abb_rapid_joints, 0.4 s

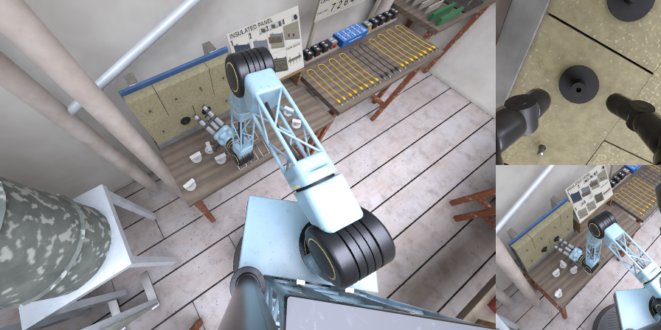R joints -33 77 5 110 -10 -92 -31, 642 493 119, 71 70 -6, -26 35 90, 55, tips 0 -40 176, 30 124 157, 0 38 178, -30 125 157. Torso joints 636. Base. Camera 0 212 1015, 41 6 -91, 14 -99 0
MoveAbsJ [-32.9,77.0,4.9,109.7,-9.9,-92.3,-31.4], vmax, fine, tool0;
g_MoveTo 54.8;
Set_thumb [0.0,-39.8,175.9];
Set_index [30.3,124.2,157.1];
Set_middle [0.0,38.3,178.2];
Set_ring [-30.3,124.6,157.0];
Set_torso [636.4];
Set_base [0.0,0.0,0.0];

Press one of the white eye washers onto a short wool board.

MoveAbsJ [-29.3,70.2,4.4,115.1,-20.7,-78.1,-19.4], vmax, fine, tool0;
g_MoveTo 69.7;
Set_thumb [0.0,-47.6,175.9];
Set_index [30.3,123.9,157.4];
Set_middle [0.0,45.6,178.1];
Set_ring [-30.3,123.9,157.4];
Set_base [0.1,0.0,0.0];
